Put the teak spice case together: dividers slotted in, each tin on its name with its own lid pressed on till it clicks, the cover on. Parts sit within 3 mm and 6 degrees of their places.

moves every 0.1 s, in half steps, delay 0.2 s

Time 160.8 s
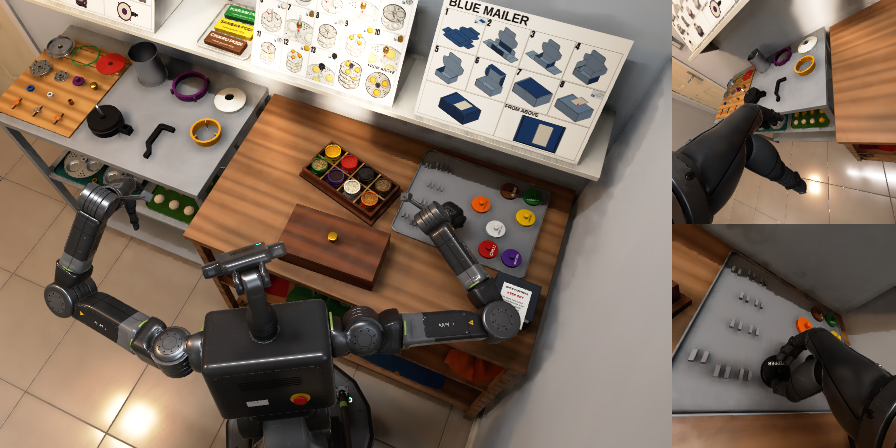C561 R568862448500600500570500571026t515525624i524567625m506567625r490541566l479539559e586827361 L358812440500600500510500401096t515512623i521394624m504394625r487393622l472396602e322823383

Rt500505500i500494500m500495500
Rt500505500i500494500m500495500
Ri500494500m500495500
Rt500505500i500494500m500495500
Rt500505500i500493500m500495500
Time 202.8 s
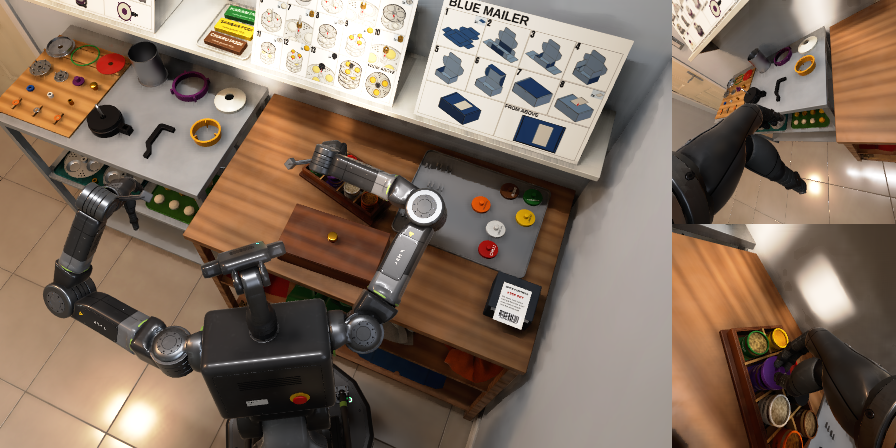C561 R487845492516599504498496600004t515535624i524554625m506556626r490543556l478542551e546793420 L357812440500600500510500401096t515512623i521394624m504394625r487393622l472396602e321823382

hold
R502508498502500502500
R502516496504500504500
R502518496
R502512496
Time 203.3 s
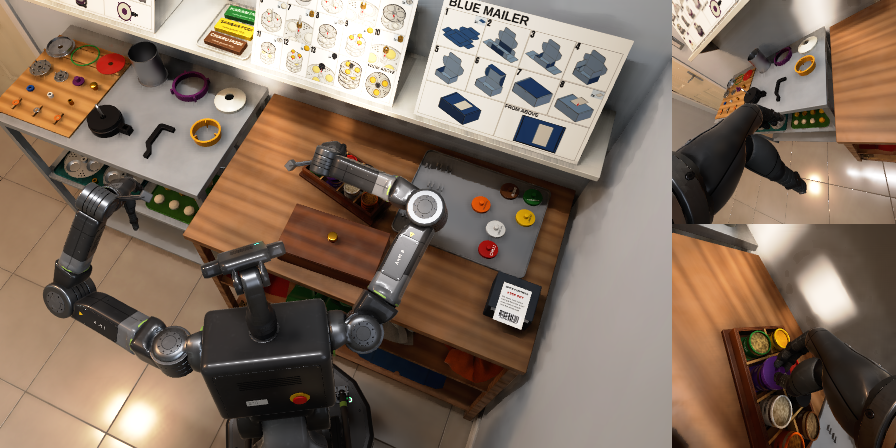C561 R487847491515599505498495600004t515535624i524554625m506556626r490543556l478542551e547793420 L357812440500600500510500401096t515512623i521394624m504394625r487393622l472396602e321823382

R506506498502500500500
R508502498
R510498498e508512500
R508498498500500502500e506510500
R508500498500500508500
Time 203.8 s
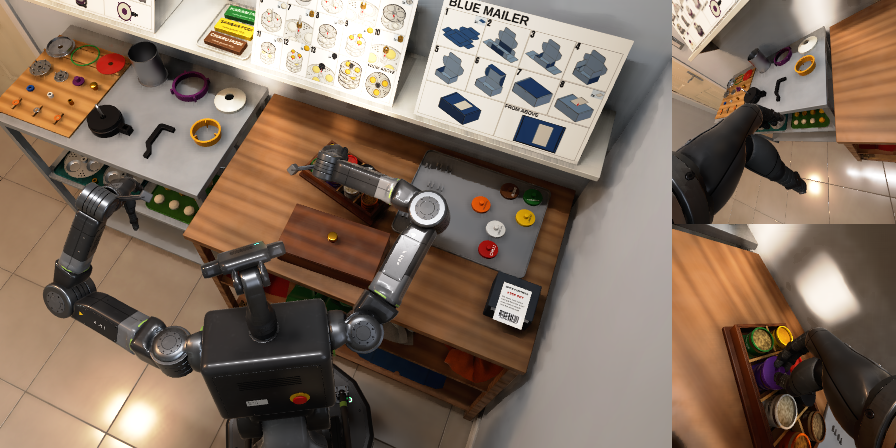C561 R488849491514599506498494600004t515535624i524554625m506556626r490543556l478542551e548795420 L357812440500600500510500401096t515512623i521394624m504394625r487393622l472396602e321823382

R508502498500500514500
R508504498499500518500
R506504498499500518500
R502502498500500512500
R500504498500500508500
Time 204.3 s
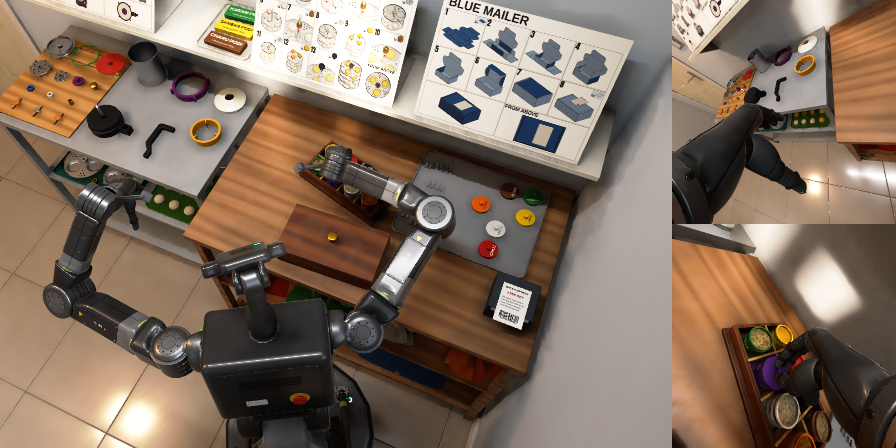C561 R489850491503600506499494600004t515535624i524554625m506556626r490543556l478542551e553798417 L358812440500600500510500401096t515512623i521394624m504394625r487393622l472396602e321823382

R498504498
R500506498
R500504498
Rt500511497
R498498500t500513496i499495498m500492496
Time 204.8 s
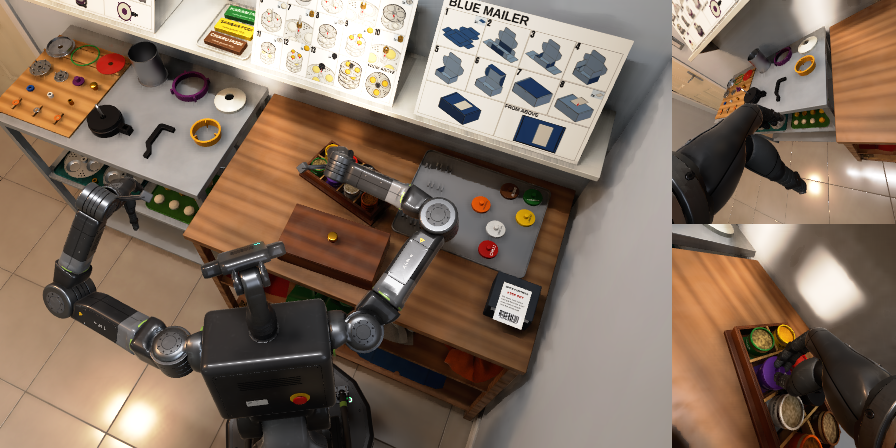C561 R489851491500600506499494600004t514535624i524554625m506556626r490543556l478542551e554799417 L358812440500600500510500401096t515512623i521394624m504394625r487393622l472396602e321822382

R496490500t501514496i499494498m499491496
R496488500t501515495
hold
R502496496i498494498m500490495
R502500498
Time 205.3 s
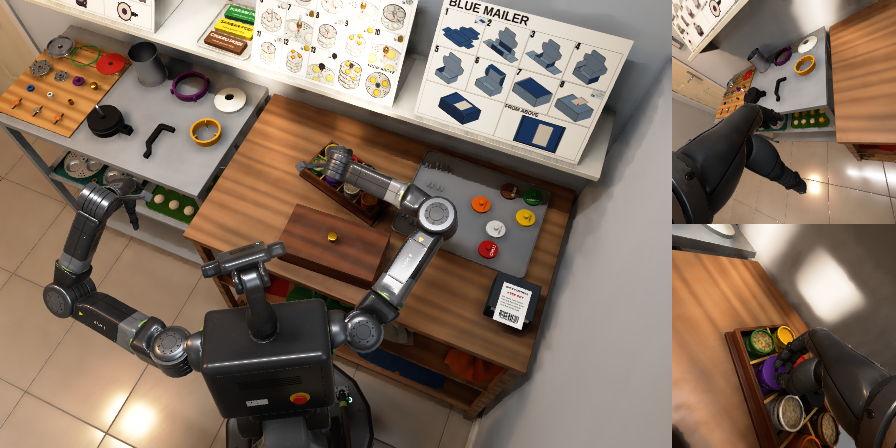C561 R488850491500600506499494600003t515536624i524554625m505556626r490543556l478542551e553798417 L357812440500600500510500401096t515512623i521394624m504394625r487393622l472396602e321823382

R502504498
hold
hold
R502498498
hold
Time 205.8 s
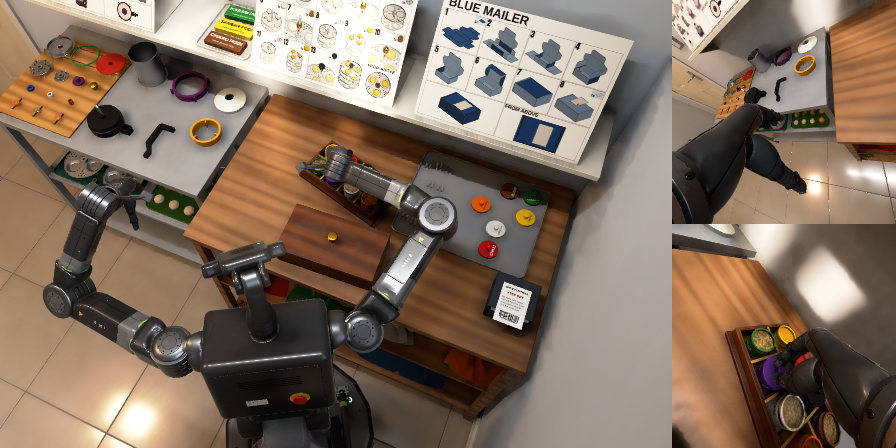C561 R488850491500600506499494600004t515536624i524554625m506556626r490543556l478542551e553798417 L358812440500600500510500401096t515512623i521394624m504394625r487393622l472396602e321822382

hold
R500494498504500498500
R500490498506500496500
R500490498
hold
R500498498
R500502498
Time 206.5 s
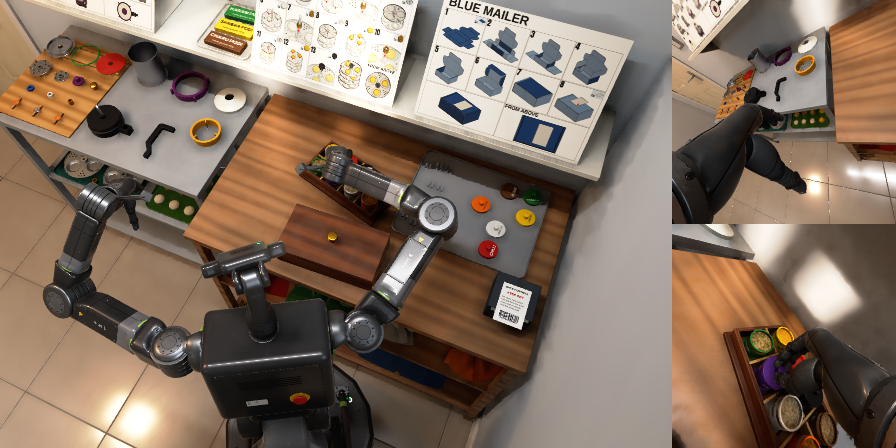C561 R488849491502600508499492600004t515536624i524554625m506556626r490543556l478542551e553798417 L358812440500600500510500401096t515512623i521394624m504394625r487393622l472396602e321822382

R500504498
R502504498
R502502498
hold
hold
hold
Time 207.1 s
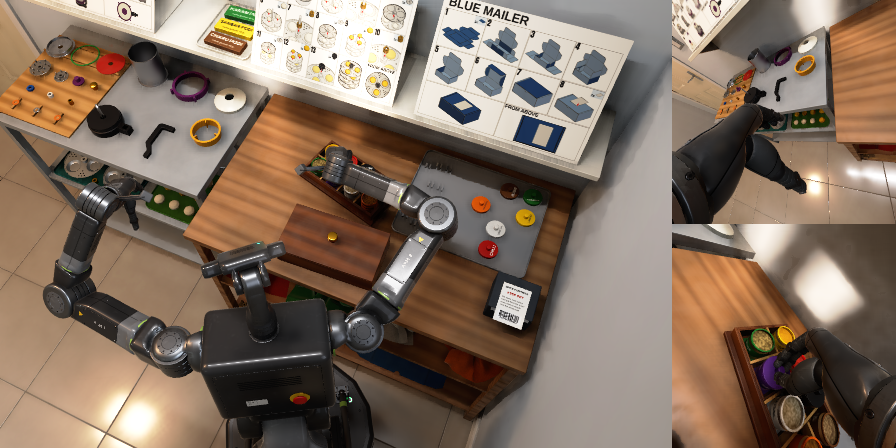C561 R488851491502600509499491600004t515536624i524554625m506556626r490543556l478542551e553798417 L357812440500600500510500401096t515512623i521394624m504394625r487393622l472396602e321822382

hold
R500500496
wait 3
R502500498500504500500t500507498i499497499m500495498
R502500498500506500500t500499500i500499500m500499500
R502500498500506500500i500501500m500501500
R502496496t500498500i500502500m500501500
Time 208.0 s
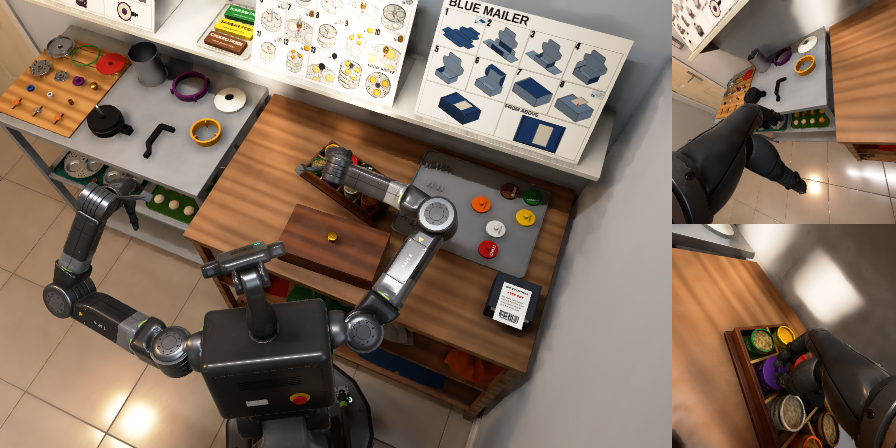C561 R488850491502600509500491600004t515536624i524554625m506556626r490543556l478542551e553798417 L358812440500600500510500401096t515512623i521394624m504394625r487393622l472396602e321823382

R504480496500502500500t500498500i500503500m500502500
R510466492t500497500i500503500m500502500e508496492
R535462481500498500500t500492500i500510500m500509499r500499504l500499502
R563474466t500492500i500511500m500509499l500498505
R587486454500494500500t500494500r500498507l500499504
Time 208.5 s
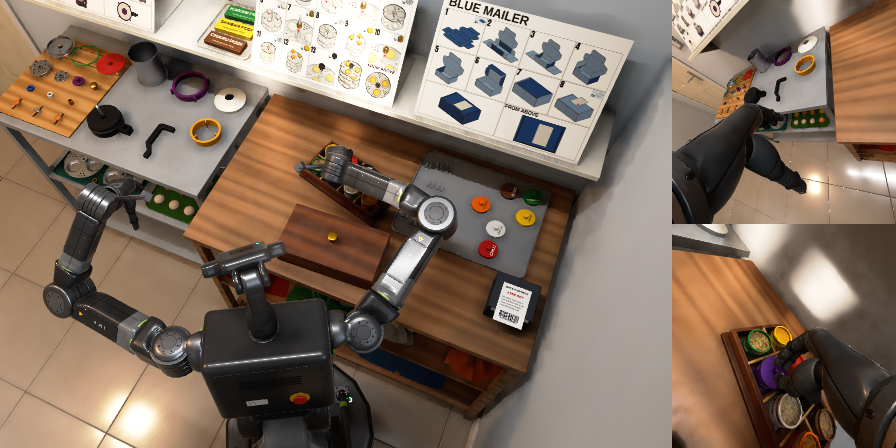C561 R489847490502600508503491600011t515533624i524558626m506560626r490543556l478542551e555797415 L357812440500600500510500401096t515512623i521394624m504394625r487393622l472396602e321823382

R598494447498492500500
R602498445496492500500r500501503l500500502
R602498447496492500500r500500502
R602500447498492500500r500500502e564550414
R602502445498492502500r500499502l500500502
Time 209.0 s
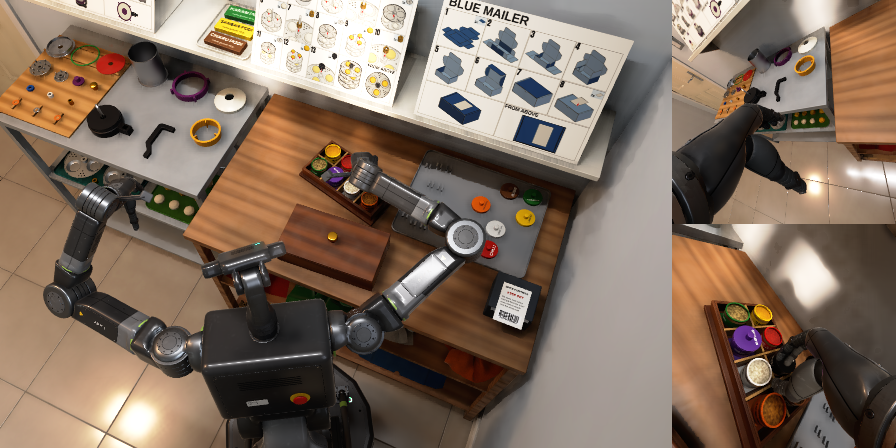C561 R509844480502600508498492600027t515526624i524568626m506568625r490541563l478540556e570801401 L358812440500600500510500401096t515512623i521394624m504394625r487393622l472396602e321823382

R602504445496492500500
R600504447496492500500l501500501
R600506447496492500500r500500501l501500501
R602506445498492500500
R600506447498492500500l500499501
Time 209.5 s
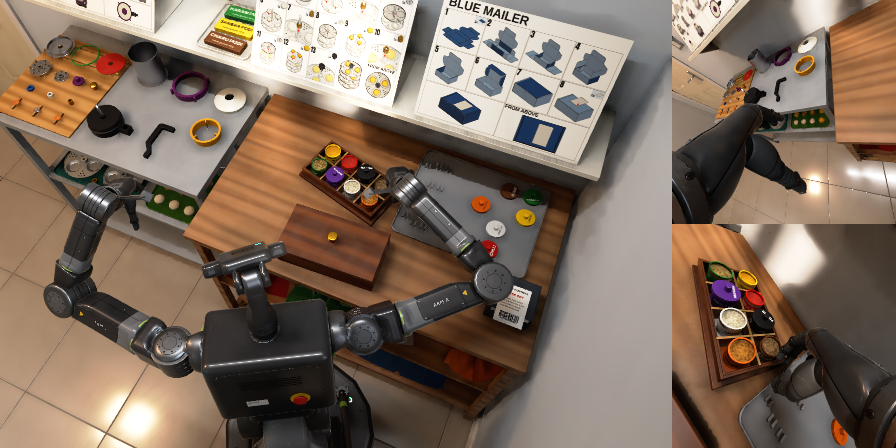C561 R536846465501600505490495599028t515525624i524568626m506568625r490540566l478540559e585817373 L358812440500600500510500401096t515512623i521394624m504394625r487393622l472396602e321823382

R600506447496492500500
R600508447496492500500e504544434
R600508445496492500500
R600510445496494498500
R600510447498492498500
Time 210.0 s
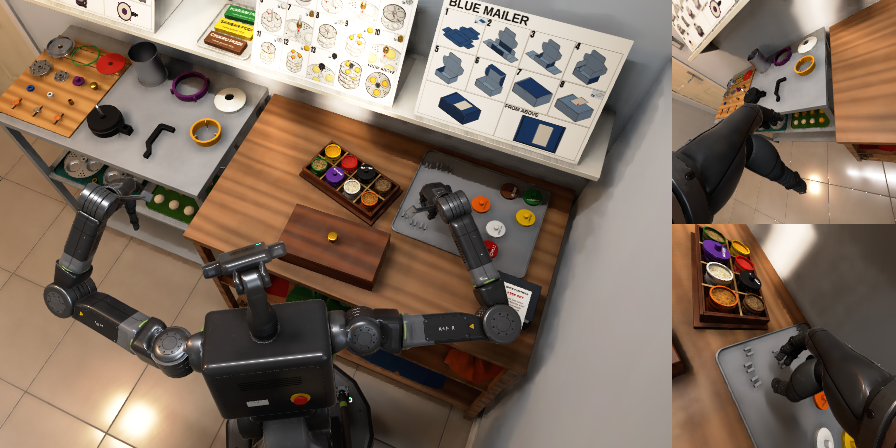C561 R561848452500600503483497599028t515525624i524568626m506568625r490540566l478539560e586829355 L358812440500600500510500401096t515512623i521394624m504394625r487393622l472396602e321823382

R600512447498492500500
R600514447498492500500e493526464
R598518445496492500500e495514470
R594520447496492498500
R573522458
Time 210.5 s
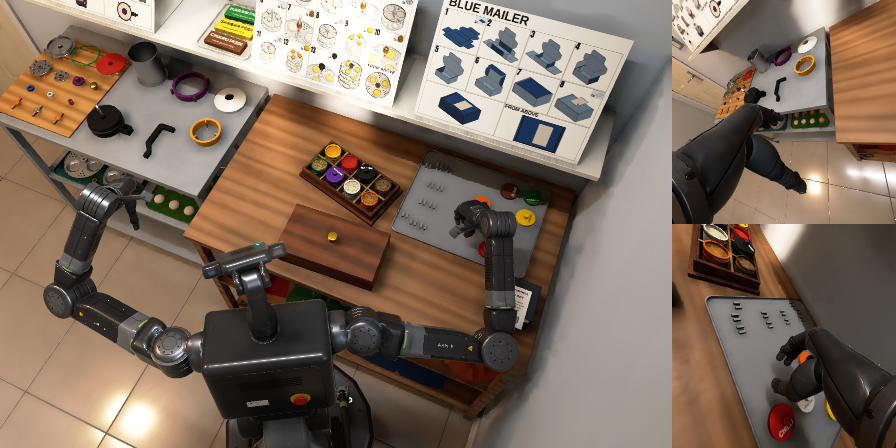C561 R586852438499600501477498597028t515525624i524568626m506568625r490540566l478539560e585837345 L358812440500600500510500401096t515512623i521394624m504394625r487393622l472396602e321823382

R553520471500496498500
R526514485
R508504494
hold
hold
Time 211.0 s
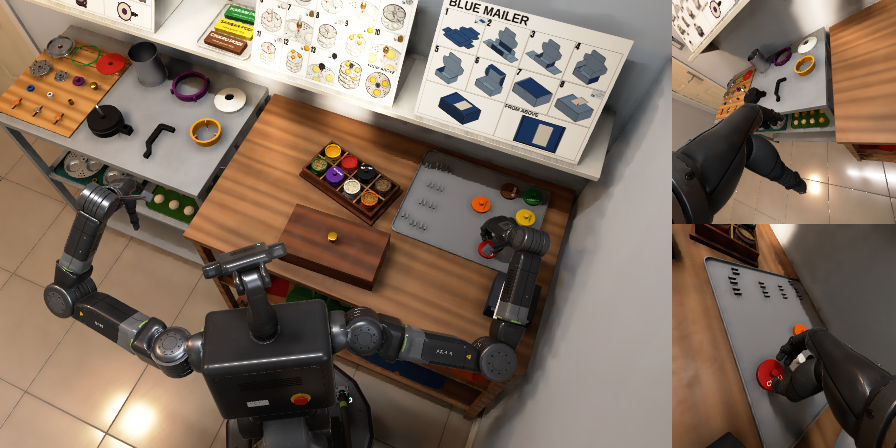C561 R600857430500600500473500596028t515525624i524568626m506568625r490540566l478539560e584839342 L358812440500600500510500401096t515512623i521394624m504394625r487393622l472396602e321823382

hold
hold
R498496498
R496494500
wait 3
R498508498
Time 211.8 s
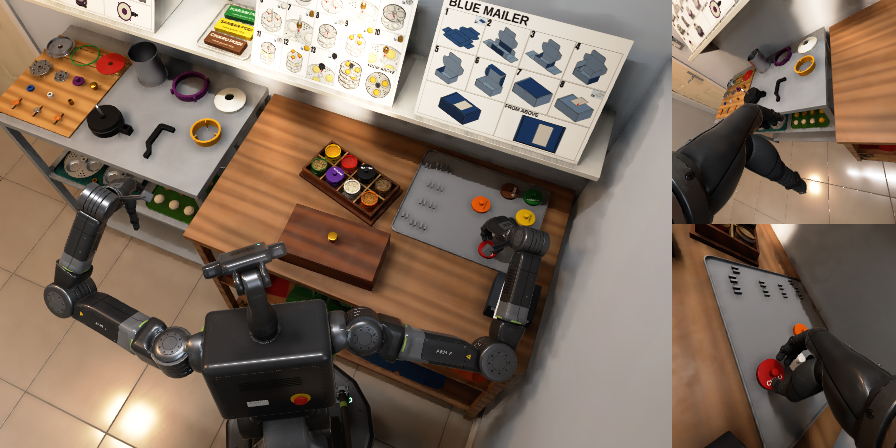C561 R600856430500600500473500596028t515525624i524568626m506568625r490540566l478539560e584839343 L358812440500600500510500401096t515512623i521394624m504394625r487393622l472396602e321823382

R498518498
R500524498
R500520498
R500512498
hold
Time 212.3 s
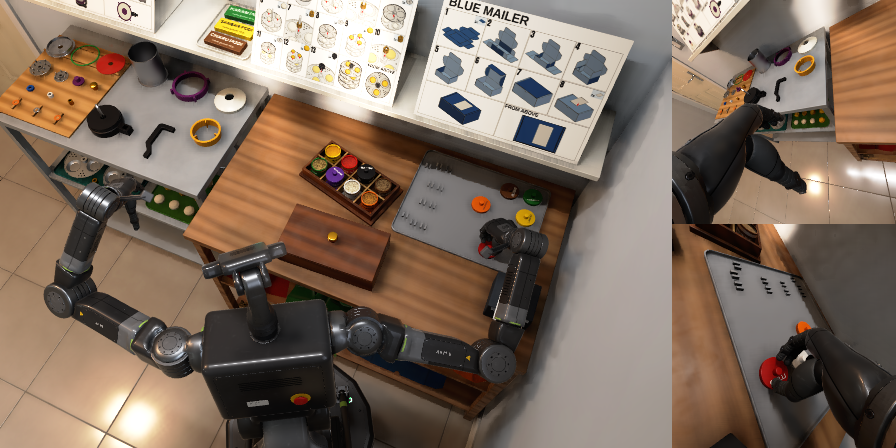C561 R600861430500600500473500596028t515525624i524568626m506568625r490540566l478539560e583841341 L358812440500600500510500401096t515512623i521394624m504394625r487393622l472396602e321823382

R498498500
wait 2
Rt500505500i499494500m500495500
hold
Rt500505500i500493500m500495500
Rt500504500i500493500m500495500
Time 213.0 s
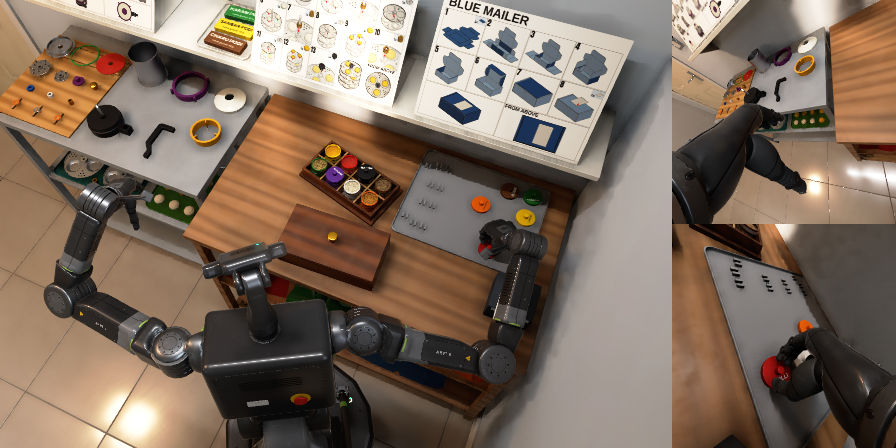C561 R600861431500600500473500596021t515529624i524564626m506565625r490540566l478539560e583841341 L358812440500600500510500401096t515512623i521394624m504394625r487393622l472396602e321823382

Rt500504500i500494500m500495500
Rt500504500i500493499m500495500
Rt500504500i500493499m500495500
Rt500504500i500494500m500495500
Rt500501500i500499500m500499500
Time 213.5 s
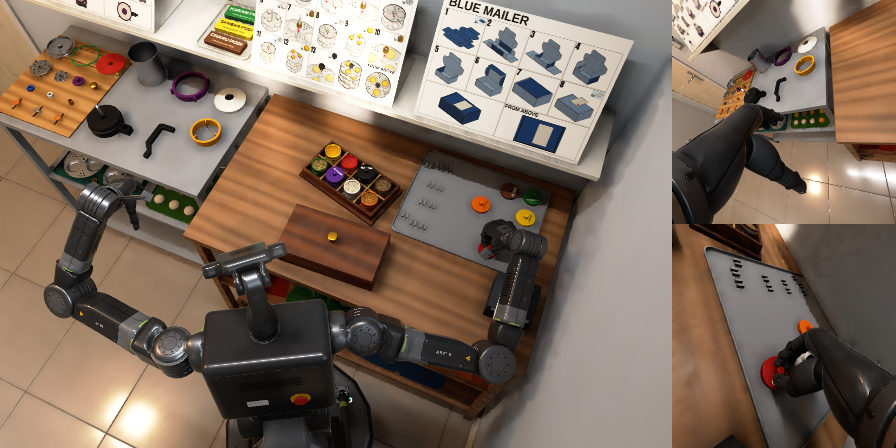C561 R600861431500600500473500596008t515534625i524555626m506558626r490540566l478539560e583841341 L358812440500600500510500401096t515512623i521394624m504394625r487393622l472396602e321823382

Rt501507498i499498499m500497498r500500499l501500499
Rt501513495i498496497m499495496r500500497l501500497
Rt502515494i498495497m499493496
Rt501513495i498494497r500500497l501500497
Rt501513496i499493498m500492497r500500497l501501497
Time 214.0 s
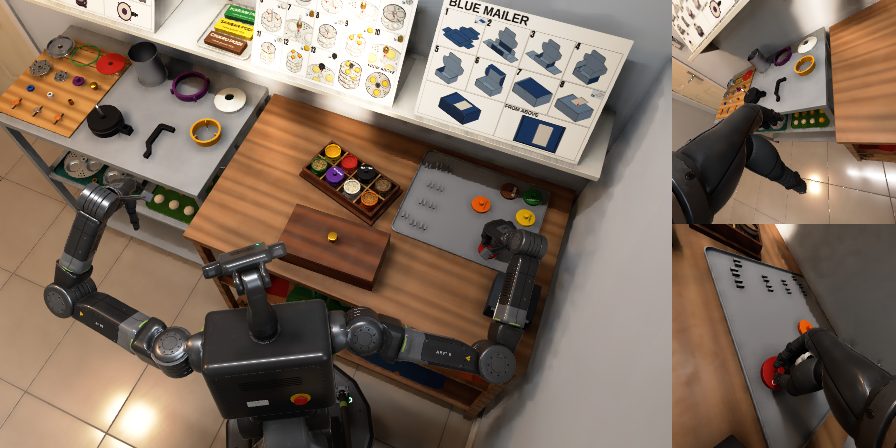C561 R600861431500600500473500596004t515536624i523554625m506557625r490540564l479539557e583841341 L358812440500600500510500401096t515512623i521394624m504394625r487393622l472396602e321823382

Rr500500497
Rr500500497l500500498
Rr500500497l500500498
R496494500
R486476508r500501497l500501498
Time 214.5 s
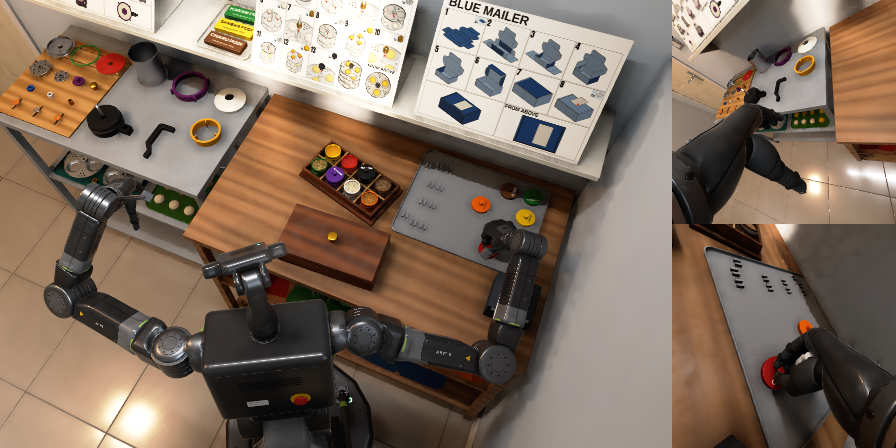C561 R600861431500600500473500596004t515536624i524553625m506557625r490540560l479540554e583841341 L358812440500600500510500401096t515512623i521394624m504394625r487393622l472396602e321823382

R469456519
R443446536500500498500
R419450552500500496500r499501499l500501499
R404458563502500496500
R402464565502500496500
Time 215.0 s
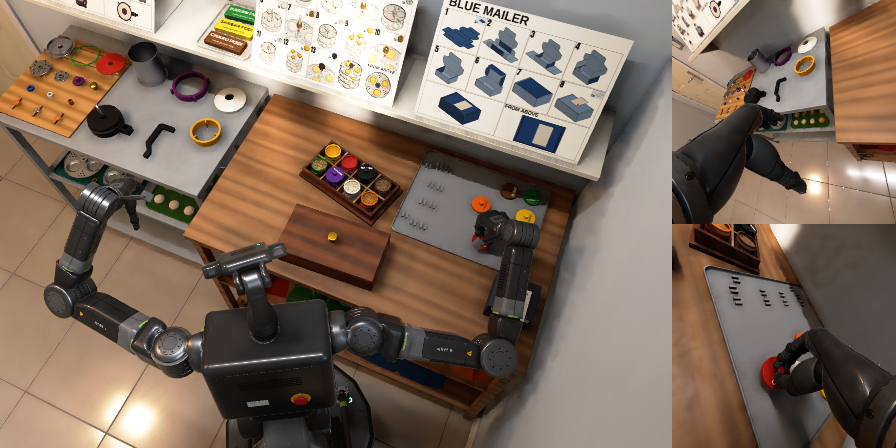C561 R590853438501600500473500596004t515536624i524553625m506557625r490541557l479541552e585837347 L358812440500600500510500401096t515512623i521394624m504394625r487393622l472396602e321823382

R400470567504500496500r500501499
R400474567
R398478565504500496500
R398478565
R398480565504500496500
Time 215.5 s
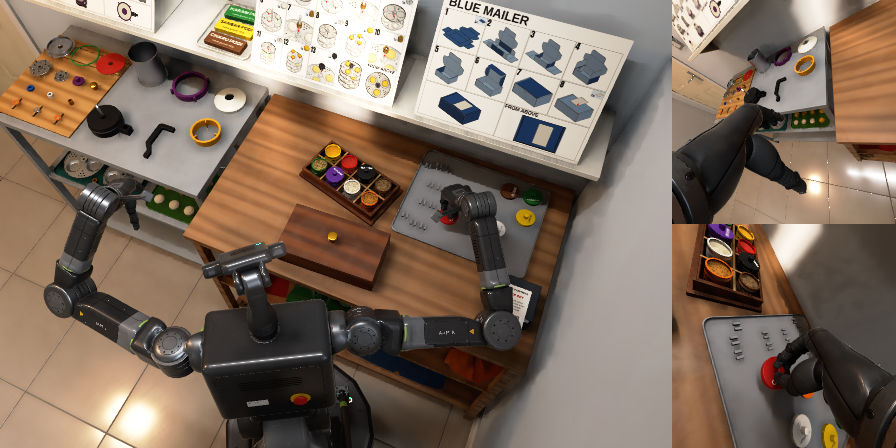C561 R566846455505600502473499596004t515536624i524552625m506557625r490542556l478541551e587826361 L358812440500600500510500401096t515512623i521394624m504394625r487393622l472396602e321823382

R398480567504500496500
R398484567e478440585
R398484569502500496500e467444591
R400488567504500496500
R398486567
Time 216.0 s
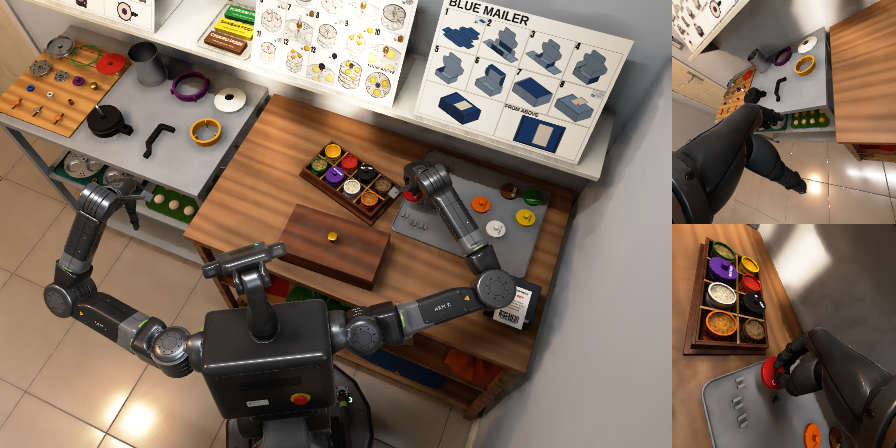C561 R543842471508600503473499596003t515536624i524552625m506557625r490542556l478541551e584814377 L358812440500600500510500401096t515512623i521394624m504394625r487393622l472396602e321823382

R400490567504500496500
R398490569504500496500
R398492567504500496500e425466590
R398494565504500496500
R402502563504500496500
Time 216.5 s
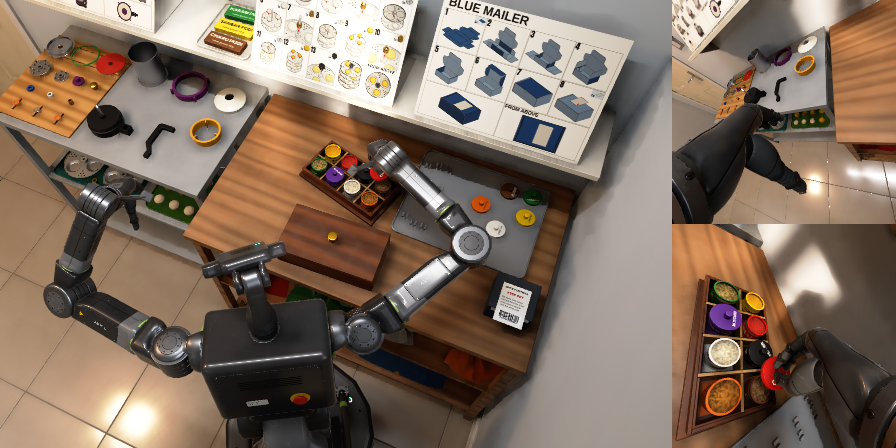C561 R516840490512599506473498596003t515536624i524552625m506557625r490542556l478541551e567799404 L358812440500600500510500401096t515512623i521394624m504394625r487393622l472396602e321823382

R412506560
R439516540502500498500
R467524521
R490518506
hold
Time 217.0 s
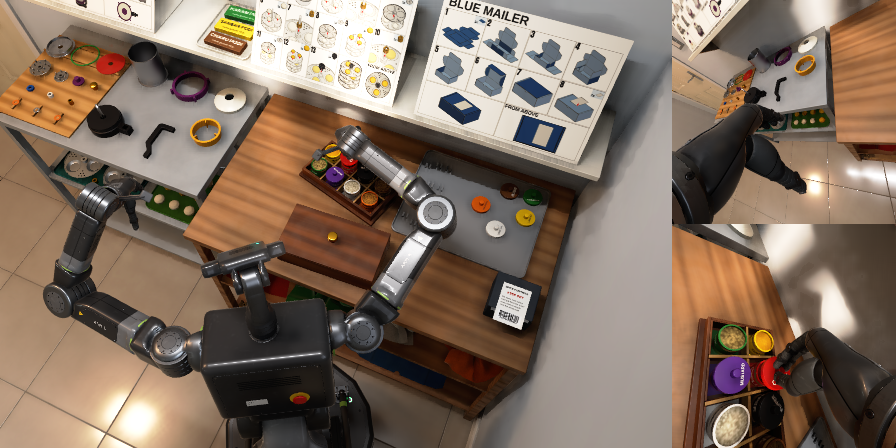C561 R498843503514599507473497596003t515536624i524552625m506557625r490542556l478541551e552796417 L357812440500600500510500401096t515512623i521394624m504394625r487393622l472396602e321823382

hold
hold
R502498500
hold
hold
R502506498
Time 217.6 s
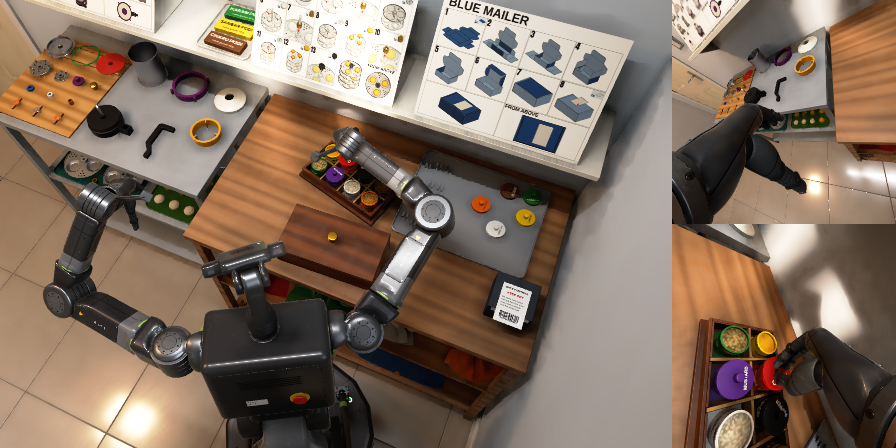C561 R497845504514599507473497596003t515536624i524552625m506557625r490542556l478541551e551797418 L357812440500600500510500401096t515512623i521394624m504394625r487393622l472396602e321823382

R502514498
R504518498
R502512498t500513496m499491496r500501500
R504506500
R508502500
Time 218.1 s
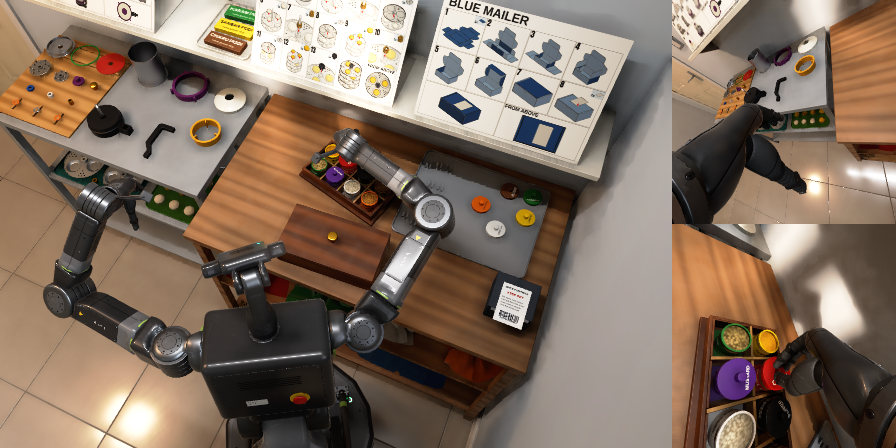C561 R498848504514599507473497596003t515536624i524552625m506557625r490542556l478541551e551798418 L358812440500600500510500401096t515512623i521394624m504394625r487393622l472396602e321823382

R510500500
R510498500500500502500
R508500500500500508500
R508502500498500514500
R506504500496500516500
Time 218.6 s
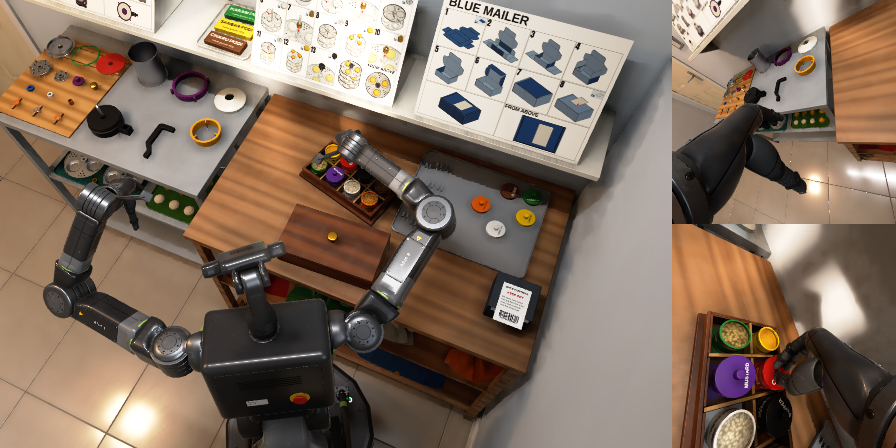C561 R499848504513599507473497596003t515536624i524552625m506557626r490543556l478541551e553798418 L358812440500600500510500401096t515512623i521394624m504394625r487393622l472396602e321823382

R506504500496500516500
R502504498498498512500
R500504496498500508500e502498498
R498508496
R498504498
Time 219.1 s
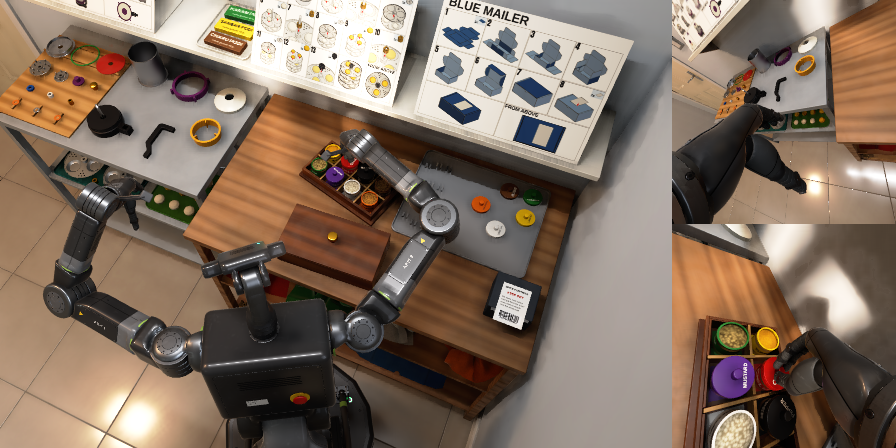C561 R500850504502600504473496596003t515537624i524552625m506557626r490543556l478541551e555801417 L358812440500600500510500401096t515512623i521394624m504394625r487393622l472396602e321823382

R500506498
hold
R498498500
R496492500
R496490500t499512496
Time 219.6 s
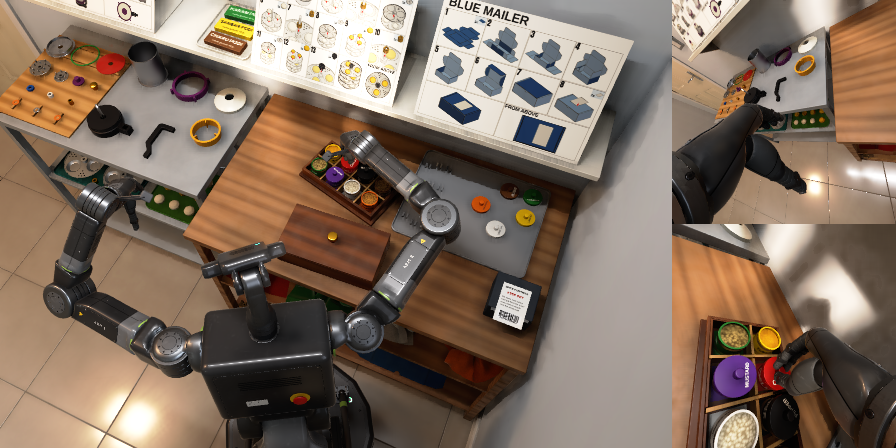C561 R500850504501600504474496596003t515536624i524551625m506557625r490543556l478541551e555800417 L358812440500600500510500401096t515512623i521394624m504394625r487393622l472396602e321823382

R498490498
R500494498
R502498496
R502504498
hold
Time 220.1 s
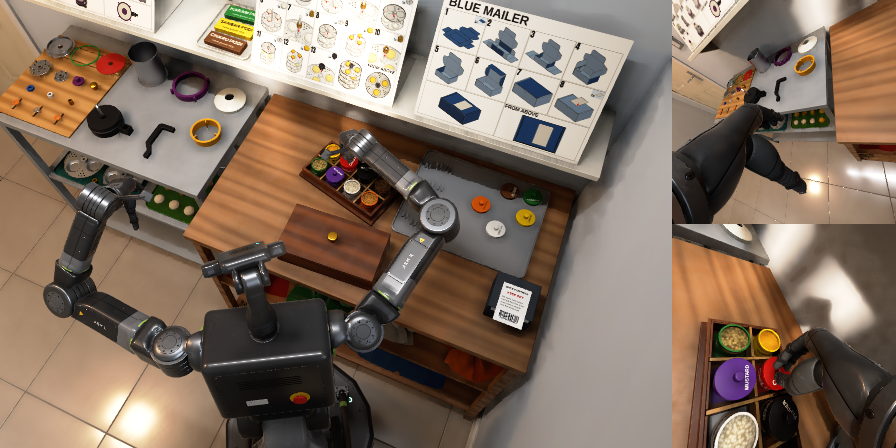C561 R499849504501600504473496596003t515536624i524551625m506557626r490543556l478541551e554800417 L358812440500600500510500401096t515512623i521394624m504394625r487393622l472396602e321823382

hold
R500500498
hold
hold
hold
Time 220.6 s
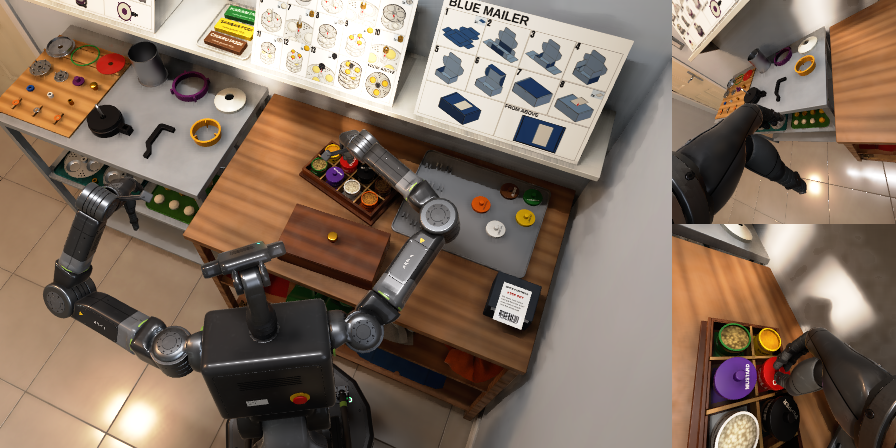C561 R499850504501600504473496596003t515536624i524551625m506557626r490543556l478541551e554800417 L358812440500600500510500401096t515512623i521394624m504394625r487393622l472396602e321823382

R500496498500500494500
R498492498500500488500
R496490498
R496492498502500496500
R500496498
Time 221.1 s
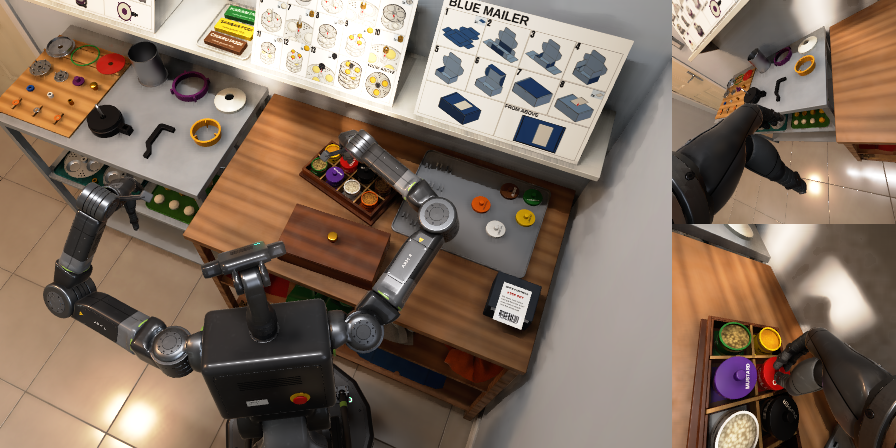C561 R499850504506600504473498596003t515536624i524551625m506557626r490543556l478541551e553798418 L358812440500600500510500401096t515512623i521394624m504394625r487393622l472396602e321823382

R500500498
R500504498
R500504498i499496498m500490495
hold
hold
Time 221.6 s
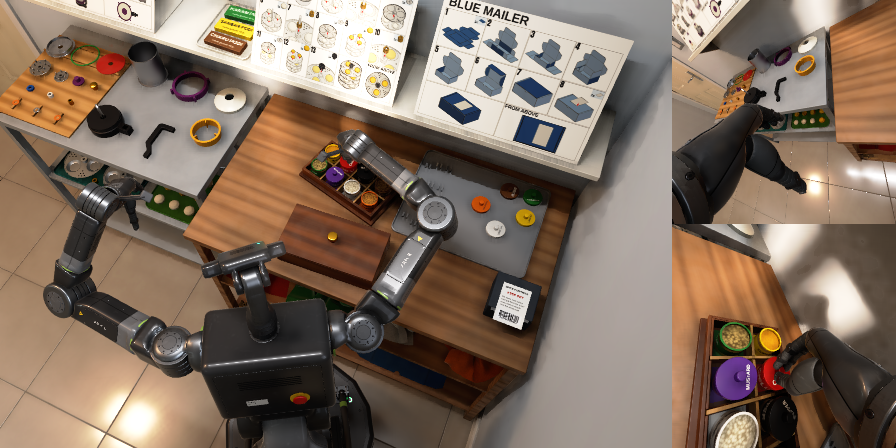C561 R498850504506600505473497596003t514536624i524551625m506557626r490543556l478541551e553798418 L358812440500600500510500401096t515512623i521394624m504394625r487393622l472396602e321823382

hold
R500500498500502500500t499509497i499498499m500493496
R500500498500504500500t500503499i500499500m500497499
R500498498500506500500t500499500i500501500m500501500
R500494498t500499500i500501500m500501500
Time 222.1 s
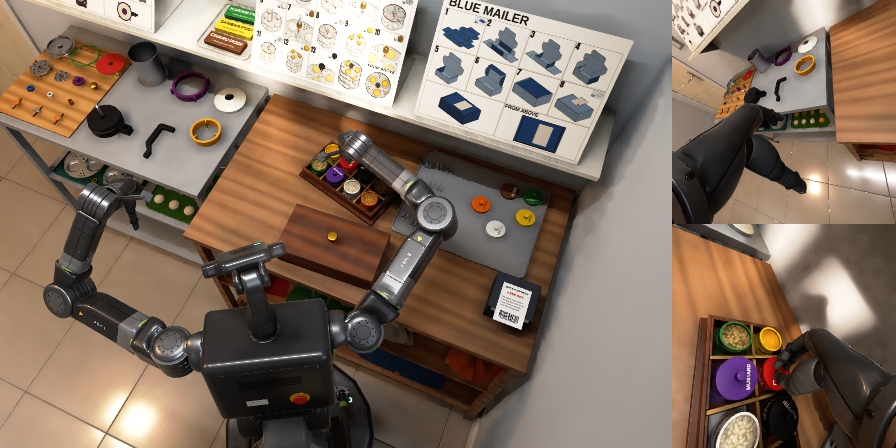C561 R498850504506600505475497597004t514536624i524551625m506557625r490543556l478541551e553798418 L358812440500600500510500401096t515512623i521394624m504394625r487393622l472396602e321823382

R504480496t500499500i500502500m500502500
R514464490t500498500i500503500m500502500
R541462477t500495500i501508500m500505500r500499501l500499501
R569476462t500491500i500514501m500509500r500500503l501498503
R595488453498500502500t501493500r500498506l500498505
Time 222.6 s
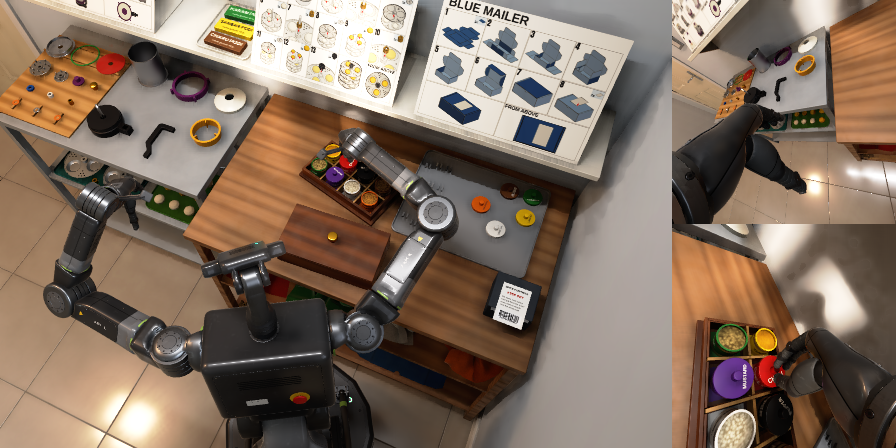C561 R501845502507600505476497597010t514532624i524555625m506561626r490543556l478541551e555796415 L357812440500600500510500401096t515512623i521394624m504394625r487393622l472396602e321823382

R606494447r500499504e574528434
R608498445498498502500m500501500r500497504
R608500445498498502500r500498503l501500502
R608502443r500499503
R608504443498500502500l501500502
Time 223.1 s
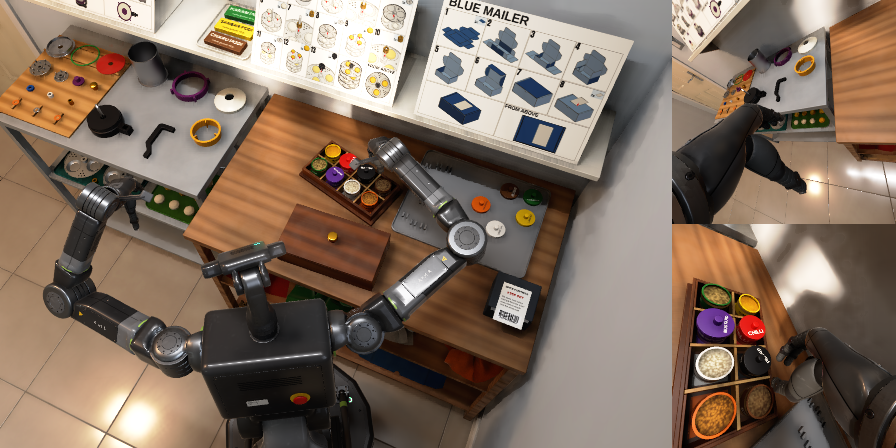C561 R526844490505600504476497597027t515526624i524567626m506568626r490540563l478539556e572802398 L358812440500600500510500401096t515512623i521394624m504394625r487393622l472396602e321822382

R606504445498500502500r500500502l500500502
R608506445r500500502
R608506445498498502500
R608508445l500500501
R606508445498498502500
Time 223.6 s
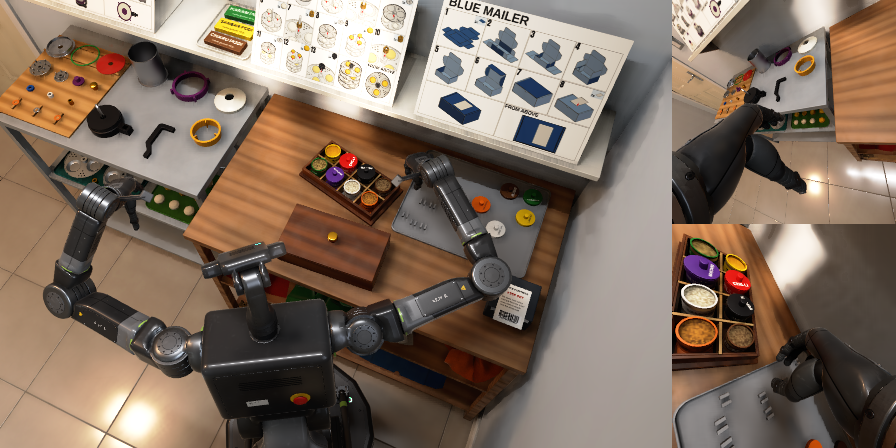C561 R550846477504600503475498597027t515525624i524567626m506568626r490540566l479539559e581810382 L358812440500600500510500401096t515512623i521394624m504394625r487393622l472396602e321822382

R606508445
R606510445498500502500
R604510445498500502500
R606512445
R606514445498498500500
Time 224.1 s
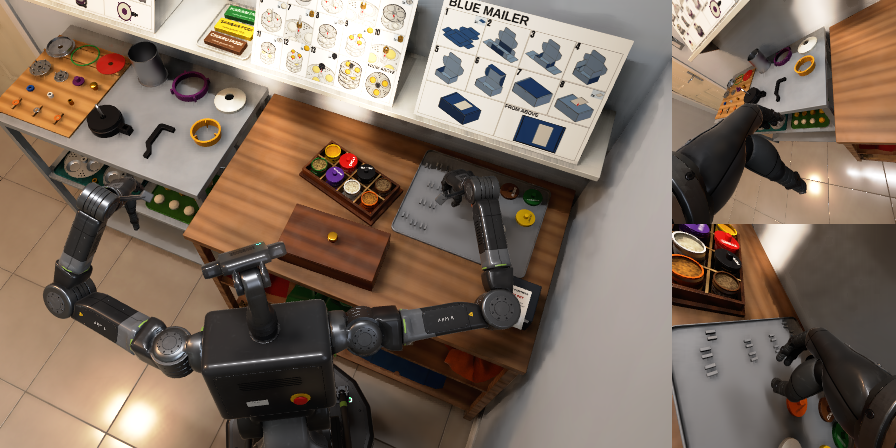C561 R579849462501600502474499597027t515525624i524567626m506568626r490540566l478539560e586823364 L358812440500600500510500401096t515512623i521394624m504394625r487393622l472396602e321822382

R604518445
R600520447498500502500
R579522458498500502500e502506488
R557522470e500500490
R528516483
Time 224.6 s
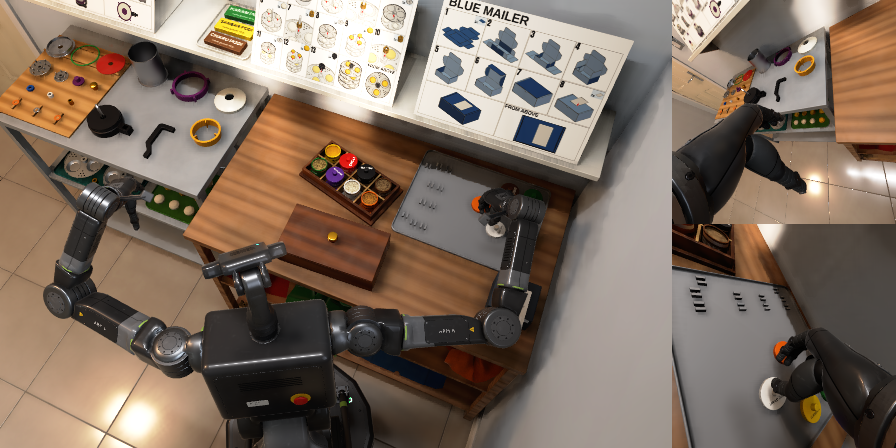C561 R604854449499600501474499596027t515525624i524567626m506568626r490540566l478539560e586829358 L358812440500600500510500401096t515512623i521394624m504394625r487393622l472396602e321823382

R508502492
hold
hold
R498506498
R498518498
R498524498
